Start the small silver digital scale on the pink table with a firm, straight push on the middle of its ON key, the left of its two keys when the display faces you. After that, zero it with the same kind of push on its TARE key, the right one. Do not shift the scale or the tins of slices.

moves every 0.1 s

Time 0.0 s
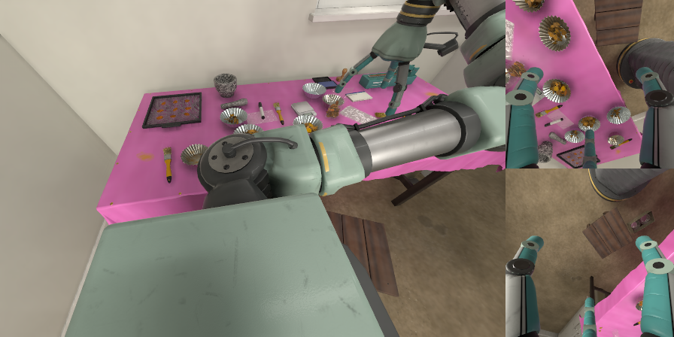C553 R622568253500600500483500599142t500418647i571541647m429541647e597515187 L580560361500600500517500401142t500582647i571459647m429459647e583529297

R499499499 L499498499
Lt500492503i496502502m504502502
Lt500463510i487506506m512507506
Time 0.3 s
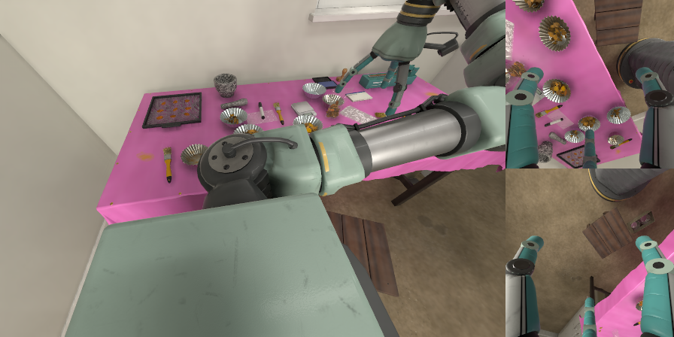C553 R622568253500600500483500599142t500418647i571541647m429541647e597515187 L580560361500600500517500401142t500580647i570459647m430459647e583529297

Lt500431507i467516510m532519510
Lt500410489i448526507m549529507
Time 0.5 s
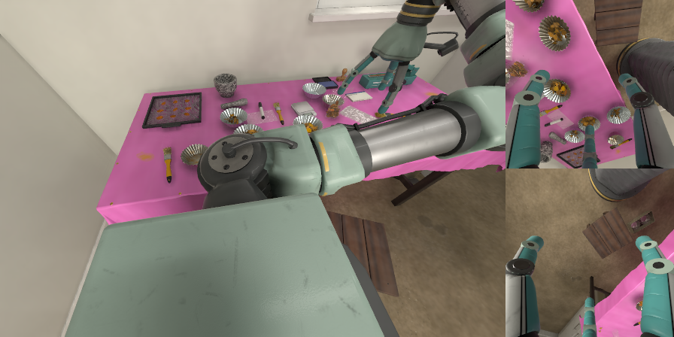C553 R622568253500600500483500599142t500418647i571541647m429541647e597515187 L580560361500600500517500401105t500546657i558465652m441466652e583529297

Lt500423476i459520504m539523504
Lt500456479i476512500
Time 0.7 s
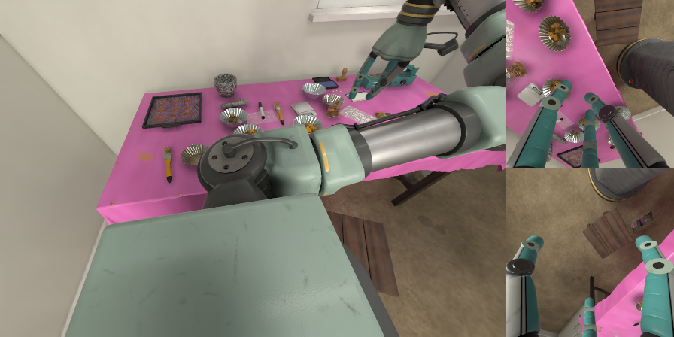C553 R622568253500600500483500599142t500418647i571541647m429541647e597515187 L580560361500600500517500401036t500487645i526481657m471484657e583529297

hold
Lt500495496i493504498m508505498
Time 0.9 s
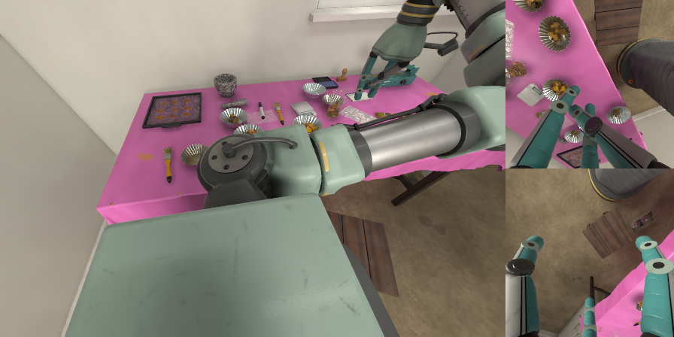C553 R622568253500600500483500599142t500418647i571541647m429541647e597515187 L580559361500600500517500401035t500472635i519484657m479488657e583529297

Lt500506504i486510488m514508489
Lt500519511i494507473m508504473
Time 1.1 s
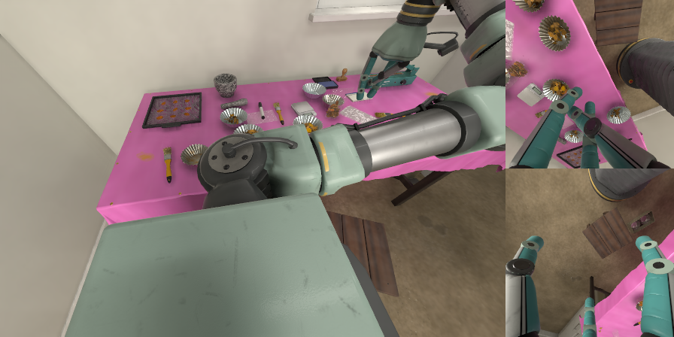C553 R622568253500600500483500599142t500418647i571541647m429541647e597515187 L580559361500600500517500401024t500471634i512489653m486493654e583529297

Lt500522511i500504459m501500459
Lt500523510i510497465m491494464
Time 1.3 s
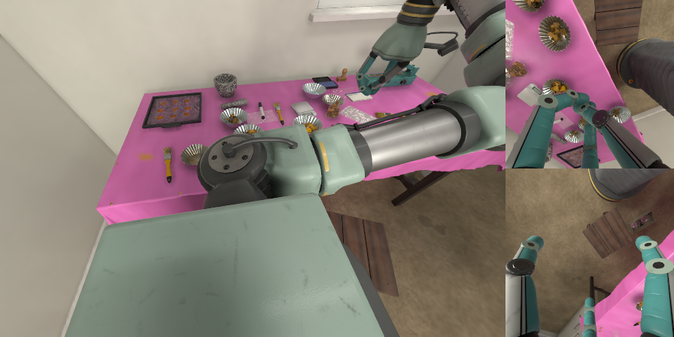C553 R622568253500600500483500599142t500418647i571541647m429541647e597515187 L580559361500600500517500401013t500478637i511496633m490496633e583529297

Lt500520509
Lt500513505i502497491m499497491
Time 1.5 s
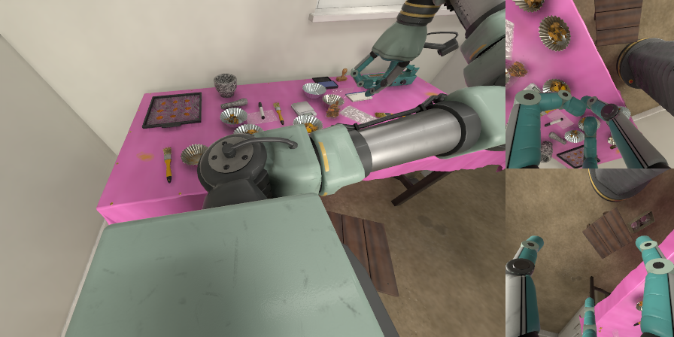C553 R622568253500600500483500599142t500418647i571541647m429541647e597515187 L580559361500600500517500401009t500496646i515492612m485492611e583529297

Lt500504501i502498497m498499497
Lt500502500i501499498
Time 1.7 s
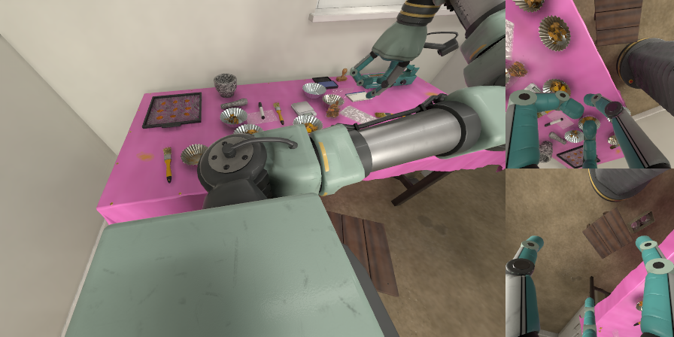C553 R622568253500600500483500599142t500418647i571541647m429541647e597515187 L580559361500600500517500401009t500498646i516491610m484491610e583529297

L497500505500502500500
L495503514501505499500e498499512
